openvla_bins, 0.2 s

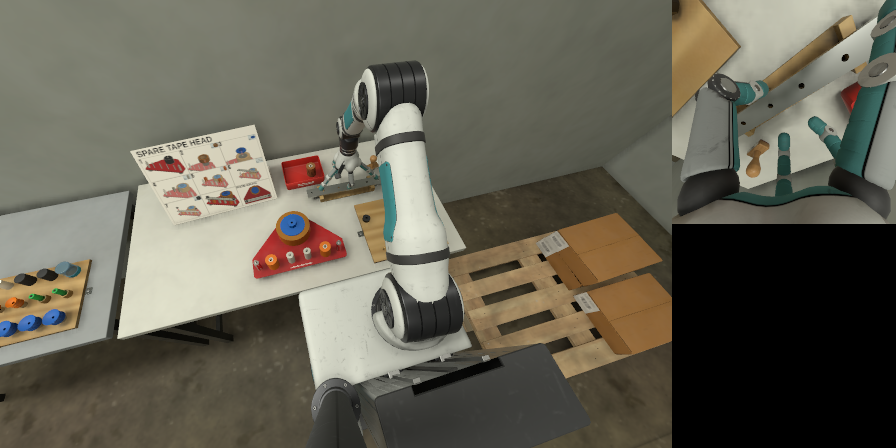R 43 -187 1036, 0 49 87, -24 -84 48, 68, tips 0 -42 147, 112 -36 129, 25 34 147, -25 34 147, -112 -37 129. Base. Head -15 61. Camera 1776, 0 -48 -87

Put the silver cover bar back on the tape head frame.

127 130 130 128 128 128 110 128 128 128 128 128 128 128 128 128 128 128 128 128 128 128 128 128 128 128 128
